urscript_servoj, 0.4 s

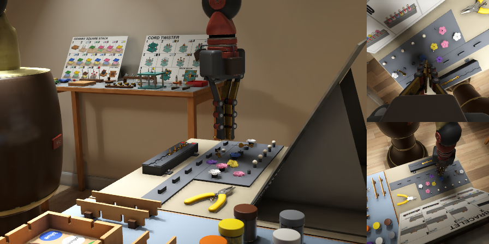R joints 12 30 31 81 0 37 37, 637 -128 68, 1 0 -100, -76 -65 -1, 1. Torso joints 255. Camera 637 -1063 287, -9 97 -21, 100 9 -2
servoj([0.2105, 0.5216, 0.5450, 1.4216, 0.0040, 0.6373, 0.6509])
rq_move(253)
set_torso([0.255])

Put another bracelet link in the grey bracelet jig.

servoj([0.3067, 0.3925, 0.6142, 1.5831, -0.0071, 0.5504, 1.1134])
rq_move(255)
